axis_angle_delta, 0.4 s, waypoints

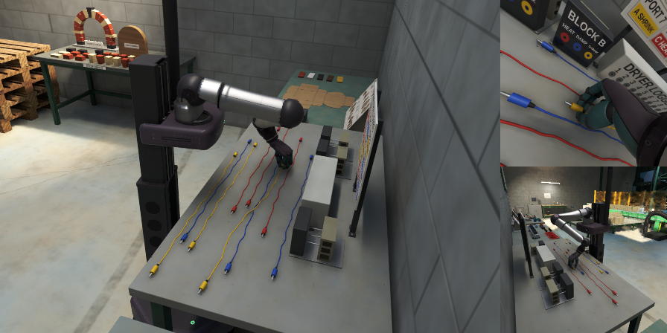R 405 249 15, 0 0 -100, 97 -25 0, 8, tips 15 35 124, 24 59 125, 7 57 125, -10 40 63, -21 39 57. Base. Camera 400 -1215 855, -9 86 -51, 99 13 5

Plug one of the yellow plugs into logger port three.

position: 0.0 -0.2 2.3; rotation: -0.14 0.09 -0.99 0.5; gripper: 0.0; thumb: 0.2 1.7 -0.6; index: -0.2 -1.0 -0.3; middle: 0.0 -0.7 -0.4; ring: 0.0 0.0 -0.5; little: 0.0 0.1 -0.4
base: 0.0 0.0 0.0
